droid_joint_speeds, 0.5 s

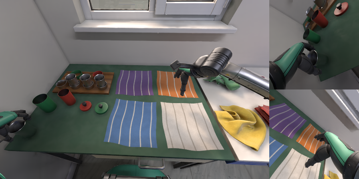R joints 57 60 -53 123 -136 79 -125, 495 -199 943, 0 0 -100, 100 0 0, 96, tips 15 -12 123, 21 106 124, 4 106 125, -13 107 122, -28 104 102. L joints -41 29 51 126 51 -62 -19, 287 524 850, 0 24 -97, -100 0 0, 80, tips 15 1 124, 24 -94 125, 6 -95 126, -10 -40 66, -22 -39 59. Torso joints 259. Base. Camera 130 3 1309, 66 3 -75, 4 -100 0

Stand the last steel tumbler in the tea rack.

[0.00, 0.00, 0.00, 0.00, 0.00, 0.00, 0.00, 0.00, 0.000, 0.000, 0.000, 0.000, 0.000, 0.000, 0.000, 0.000, 0.000, 0.000, 0.000, 0.000, 0.000, 0.000, 0.000, 0.00, 0.00, 0.00, 0.00, 0.00, 0.00, 0.00, 0.42, 0.000, -0.027, 0.000, 0.000, 0.025, 0.000, 0.000, 0.027, 0.000, 0.000, 0.000, 0.000, 0.000, 0.000, 0.000, 0.000, 0.000, 0.000, 0.000]
